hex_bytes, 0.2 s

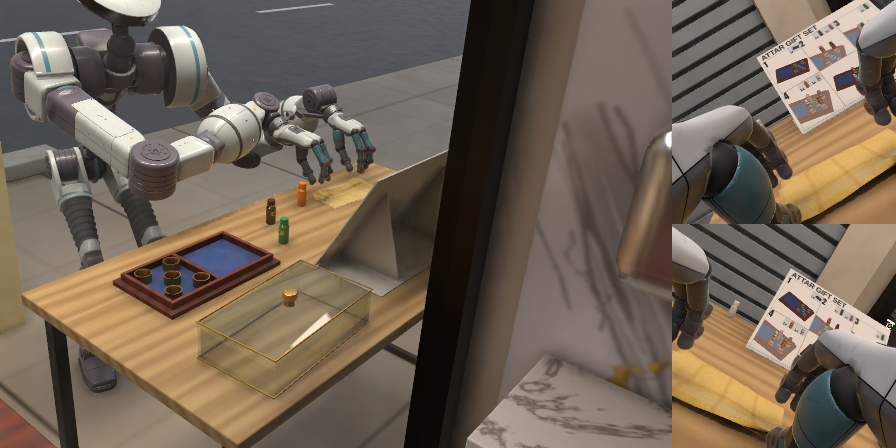R 3 744 1855, 36 90 -23, 67 -42 -61, 31, tips 22 32 153, 30 83 155, 6 83 154. L 113 744 1974, 26 90 -35, -67 43 61, 30, tips 22 -32 153, 30 -83 154, 6 -83 154. Camera 803, 3 43 90, 100 -7 0

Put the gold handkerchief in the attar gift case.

7FA8097EA800800800BDE8008008008008008008008008008037FC7EF7E97ED808BE1800800800800800800800800800
